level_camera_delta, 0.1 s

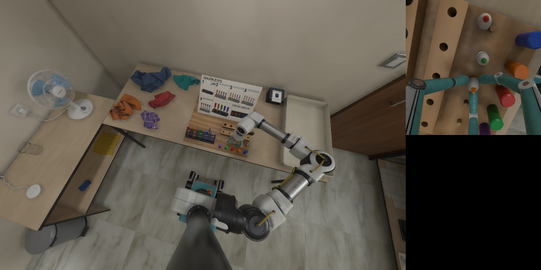R 229 971 315, 0 100 0, -46 0 -89, 19, tips 0 -15 200, 14 8 199, -14 8 199. Base. Camera 998, 0 93 36, 100 0 0

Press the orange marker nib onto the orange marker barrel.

R500500500500500500492t500506499i495497498m505497498 B500500500
